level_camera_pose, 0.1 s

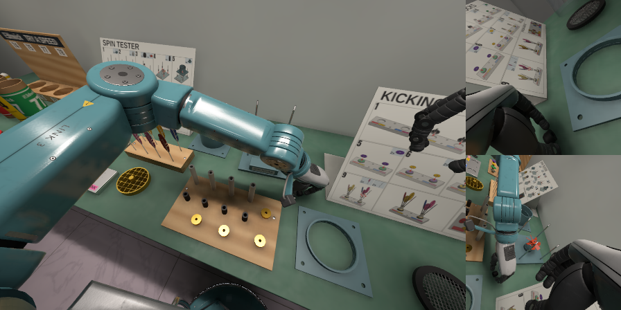R 297 165 147, 0 100 0, -48 0 88, 30, tips 15 25 124, 21 69 125, 4 70 125. L 194 406 209, -1 100 6, -99 0 -11, 14, tips 15 -27 125, 16 -67 126, 7 -43 74. Base. Head 12 49. Camera 423, 0 76 65, 100 0 0
R574541287500600500452500588030t500500500i500500500m500500500 L549601302499600506401500489014t500500500i500500500m500500500 B500500500 E500500

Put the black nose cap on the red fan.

Ri500499500 L549601302501600493401500489013i499499500m500500499
